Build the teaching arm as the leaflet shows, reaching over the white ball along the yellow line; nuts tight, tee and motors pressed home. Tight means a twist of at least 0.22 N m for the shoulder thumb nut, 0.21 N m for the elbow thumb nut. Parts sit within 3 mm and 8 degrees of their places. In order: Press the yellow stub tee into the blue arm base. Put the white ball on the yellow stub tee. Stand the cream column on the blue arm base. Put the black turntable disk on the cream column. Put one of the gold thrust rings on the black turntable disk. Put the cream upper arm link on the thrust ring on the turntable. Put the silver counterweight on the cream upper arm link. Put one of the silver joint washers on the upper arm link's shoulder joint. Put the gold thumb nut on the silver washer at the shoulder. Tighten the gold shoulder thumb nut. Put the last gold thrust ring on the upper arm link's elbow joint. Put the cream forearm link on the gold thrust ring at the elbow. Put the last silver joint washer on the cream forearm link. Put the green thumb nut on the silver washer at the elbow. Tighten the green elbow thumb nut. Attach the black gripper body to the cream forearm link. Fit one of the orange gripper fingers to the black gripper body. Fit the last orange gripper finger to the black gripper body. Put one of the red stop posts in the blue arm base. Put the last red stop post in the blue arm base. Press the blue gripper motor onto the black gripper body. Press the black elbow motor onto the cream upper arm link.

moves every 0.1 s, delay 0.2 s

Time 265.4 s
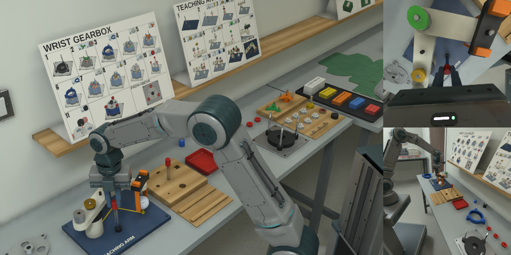C532 R439718488501600500600499499016e508621450

R500506500
R501505500
R501505500
R500505500
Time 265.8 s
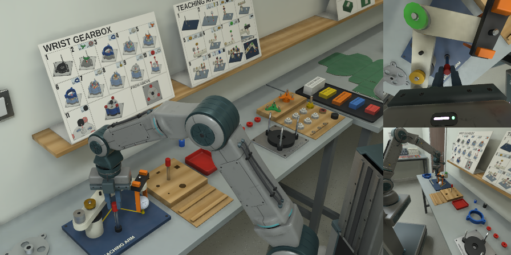C532 R439720488502600500600498498016e507621450

R500506500
R500506500
R500506500
R500506500
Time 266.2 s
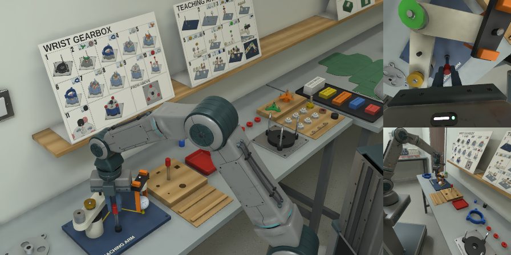C532 R439722488502600500600498498016e506622450

R500507500501500500500
hold
hold
R500506501500500499500
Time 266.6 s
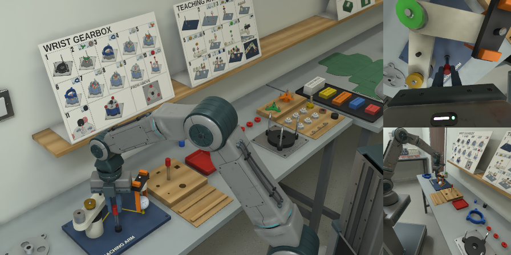C532 R439722488502600500600498498016e506622450

R501505500
hold
R500500500500500500500
hold
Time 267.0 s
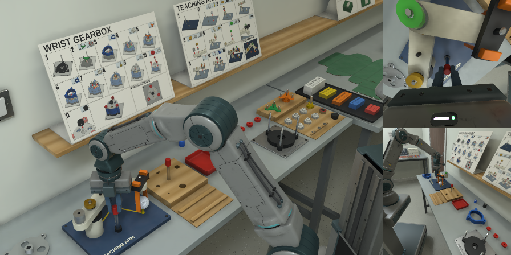C532 R439722488502600500600498498016e506622450

hold
hold
hold
R500501500
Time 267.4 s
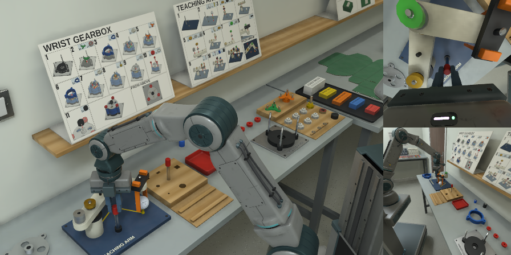C532 R439722488502600500600498498016e506622450

R500502500500500501500
hold
hold
hold
R500500500
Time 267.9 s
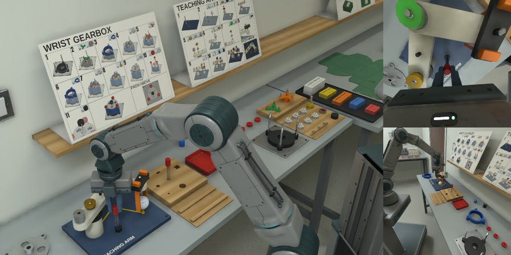C532 R439722489501600500600499498016e506622450

hold
hold
hold
R500500500500500500522
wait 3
